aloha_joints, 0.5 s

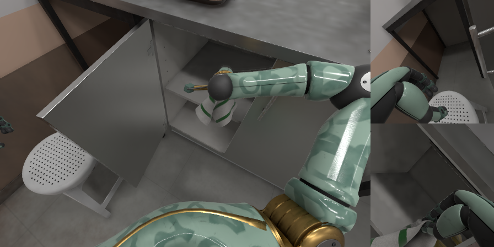R joints 134 38 50 116 63 83 -67, 463 -222 750, 26 -16 -95, 75 -59 30, 0, tips 13 30 105, 18 40 105, 3 41 105. L joints 155 79 49 88 -76 -77 9, 398 365 790, -3 -16 -99, -100 2 3, 29, tips 13 -19 104, 18 -60 105, 4 -60 105. Torso joints 394. Camera 122 -15 1122, 53 -13 -84, -24 -97 0
[2.702, 1.384, 0.853, 1.541, -1.325, -1.338, 0.158, 0.36, 0.013, -0.019, 0.104, 0.018, -0.060, 0.105, 0.004, -0.060, 0.105, 2.342, 0.664, 0.874, 2.022, 1.102, 1.452, -1.167, 0.00, 0.013, 0.030, 0.105, 0.018, 0.040, 0.105, 0.003, 0.041, 0.105, 0.394]

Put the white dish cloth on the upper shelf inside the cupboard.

[2.704, 1.387, 0.853, 1.543, -1.326, -1.341, 0.158, 0.37, 0.013, -0.018, 0.104, 0.018, -0.060, 0.105, 0.004, -0.061, 0.105, 2.111, 0.639, 0.727, 1.592, 0.772, 1.149, -1.206, 0.00, 0.017, 0.066, 0.085, 0.014, 0.016, 0.090, 0.005, 0.029, 0.098, 0.394]
